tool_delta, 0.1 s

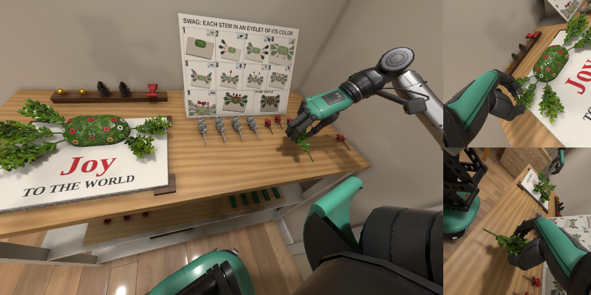R 282 277 311, -2 100 4, -97 -1 -23, 45, tips 15 21 124, 24 80 125, 6 82 125, -10 42 56, -22 41 52. L -436 238 215, 1 100 8, -20 9 -98, 22, tips 15 -28 124, 24 -65 126, 6 -65 125, -10 -40 66, -22 -39 60. Base. Head -30 36. Camera 1160, 11 76 64, 99 -14 0

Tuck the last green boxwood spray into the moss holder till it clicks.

R515511467502500505485t501516497i499492499m500492499r500500500l501499500 L500500501500500500501t500500500i500499500m500500500r500500500l500500500 B500500500 E500500
